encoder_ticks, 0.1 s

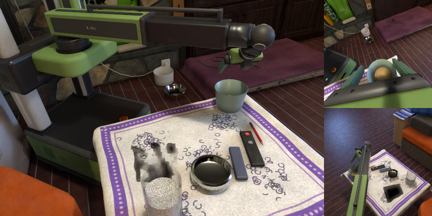R joints -2 257 38 -111 66, 730 169 195, -38 57 -73, 84 55 -1, 98. Torso joints 292. Camera 885 -734 649, -39 71 -59, 89 44 -7
2029,257,2486,784,2800,98,292

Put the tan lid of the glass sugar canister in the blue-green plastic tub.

done
